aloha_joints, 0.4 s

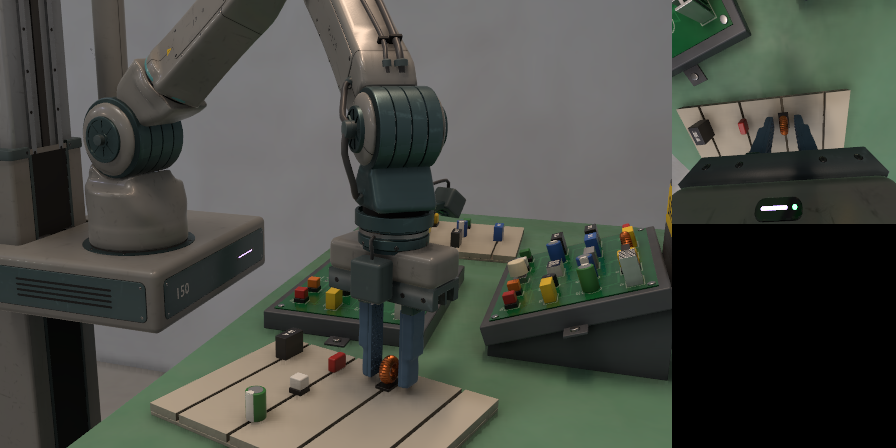R joints 11 45 -33 89 29 54 54, 537 -309 31, 0 0 -100, 95 -30 0, 29. Torso joints 440. Camera 699 -937 327, -32 92 -24, 94 33 1
[0.199, 0.793, -0.574, 1.559, 0.501, 0.945, 0.944, 0.26, 0.440]

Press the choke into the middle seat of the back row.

[0.197, 0.787, -0.577, 1.556, 0.497, 0.953, 0.946, 0.00, 0.440]
